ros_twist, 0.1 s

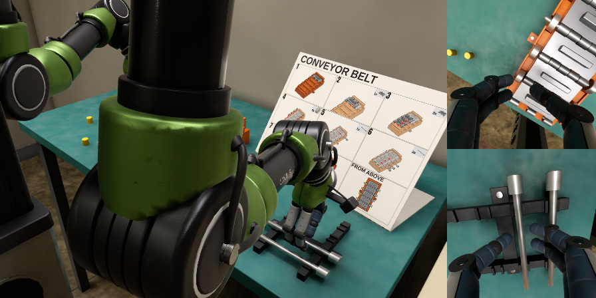R 355 -175 875, -6 0 -100, -100 1 6, 23, tips 0 -21 145, 12 19 147, -12 20 147. L 373 321 996, 6 14 -99, 44 -89 -10, 21, tips 0 20 145, 12 -19 146, -12 -19 146. Base. Camera -155 -415 1379, 65 57 -50, 66 -75 0

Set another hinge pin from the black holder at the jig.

right_twist: {linear: {x: -0.002, y: -0.002, z: -0.005}, angular: {x: 0.00, y: 0.00, z: 0.00}}
right_gripper: {position: 0.014}
right_thumb: {thumb_x: 0.000, thumb_y: 0.010, thumb_z: 0.000}
right_index: {index_x: 0.000, index_y: -0.010, index_z: 0.000}
right_middle: {middle_x: 0.000, middle_y: -0.010, middle_z: 0.000}
left_twist: {linear: {x: 0.000, y: 0.000, z: 0.000}, angular: {x: 0.00, y: 0.00, z: 0.00}}
left_gripper: {position: 0.021}
left_thumb: {thumb_x: 0.000, thumb_y: 0.000, thumb_z: 0.000}
left_index: {index_x: 0.000, index_y: 0.000, index_z: 0.000}
left_middle: {middle_x: 0.000, middle_y: 0.000, middle_z: 0.000}
cmd_vel: {linear: {x: 0.000, y: 0.000}, angular: {z: 0.00}}
